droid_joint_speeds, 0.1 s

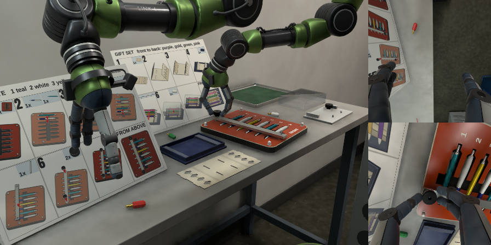R joints -57 19 66 -22 -57 -139, 395 216 57, -8 -4 -100, -91 -41 9, 27, tips 0 -22 146, 12 22 147, -12 22 147. L joints 80 38 56 -40 -95 -90, 120 827 187, 0 0 -100, -99 13 0, 126, tips 0 75 145, 12 -74 147, -12 -74 147. Torso joints 816. Base. Camera -395 1100 449, 69 -64 -34, -68 -73 -1

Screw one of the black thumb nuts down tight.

[-0.09, 0.28, -0.45, -0.45, -0.84, 1.65, 0.84, 0.000, -0.011, -0.002, 0.000, -0.039, -0.002, 0.000, -0.038, -0.002, 0.00, -0.01, 0.02, 0.00, -0.01, -0.01, 0.00, 0.000, 0.000, 0.000, 0.000, 0.000, 0.000, 0.000, 0.000, 0.000, 0.000, 0.000, 0.000, 0.00]
